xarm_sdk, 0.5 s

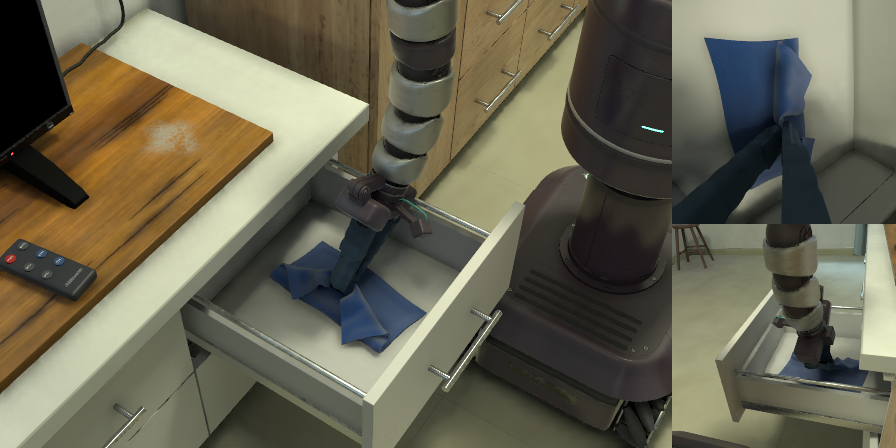R 442 -319 352, 42 -16 -89, 90 -7 44, 2. Camera 1211 223 1520, -55 -39 -74, -57 82 -1
arm.set_servo_cartesian([442.3, -318.6, 352.5, 154.0, 6.3, 82.2])
arm.set_gripper_position(13)

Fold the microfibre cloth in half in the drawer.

arm.set_servo_cartesian([431.1, -317.8, 341.8, 155.5, 6.3, 81.8])
arm.set_gripper_position(0)
